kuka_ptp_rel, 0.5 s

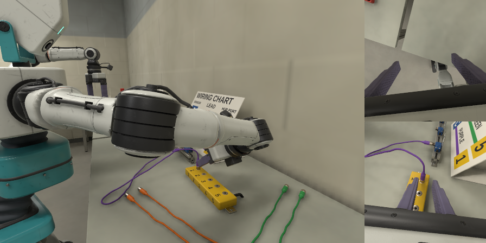R joints 97 89 -112 82 -31 69 -94, 439 -414 69, 31 74 -59, 92 -38 0, 34. L joints -41 133 57 102 122 -90 45, 428 258 218, 0 0 -100, 0 -100 0, 128. Torso joints 331. Base. Camera -101 -761 363, 75 62 -23, 63 -77 -2

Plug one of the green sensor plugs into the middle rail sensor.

R: PTP_REL {A1 0.10, A2 7.22, A3 4.79, A4 4.78, A5 -9.64, A6 -9.81, A7 17.19}
